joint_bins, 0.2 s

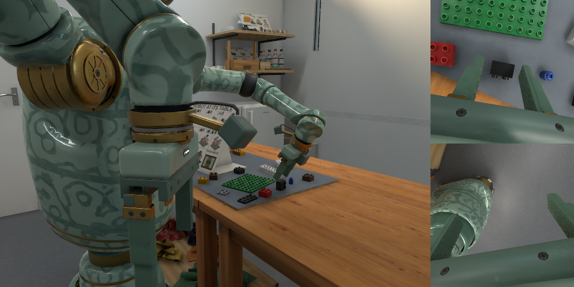R joints 13 137 -23 144 124 -50 46, 294 -373 206, 0 0 -100, 0 -100 0, 110. L joints 96 55 -110 94 -129 116 -30, 420 380 63, -41 25 -88, 53 85 -1, 46. Torso joints 257. Base. Camera 414 -681 386, -20 96 -20, 98 20 -1

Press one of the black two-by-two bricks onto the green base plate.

128 128 128 128 128 128 128 255 132 103 111 101 129 152 110 107 128 128 128 128
